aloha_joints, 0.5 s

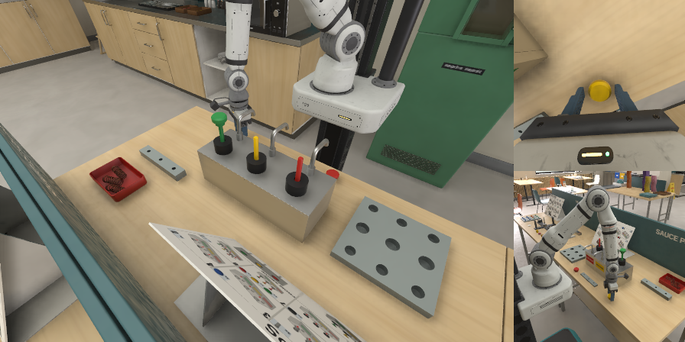R joints 34 40 133 1 7 -10, 363 -205 25, -1 1 -100, -43 -90 0, 56. Torso joints 580. Base. Camera 903 322 556, -55 -46 -70, -63 78 -2
[0.597, 0.700, 2.324, 0.014, 0.125, -0.167, 0.51, 0.580, 0.000, 0.000, 0.000]

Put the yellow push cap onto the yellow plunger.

[0.600, 0.716, 2.319, 0.015, 0.113, -0.172, 0.46, 0.580, 0.000, 0.000, 0.000]
